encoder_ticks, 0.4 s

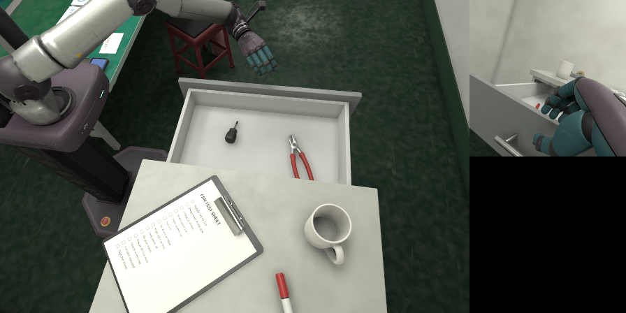R joints -40 75 12 52 92 -93 -33, 658 288 127, 59 -39 -71, 26 -74 62, 30, tips 15 24 124, 21 69 125, 4 69 125, -13 68 121, -27 70 109. Torso joints 658. Camera 682 -368 780, -12 44 -89, 99 16 -6
1592,2901,2188,2636,3090,986,1673,30,15,24,124,21,69,125,4,69,125,-13,68,121,-27,70,109,658

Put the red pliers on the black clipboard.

1670,2753,2196,2829,3029,1150,1523,29,15,25,124,21,69,125,4,69,125,-13,69,121,-27,70,109,657
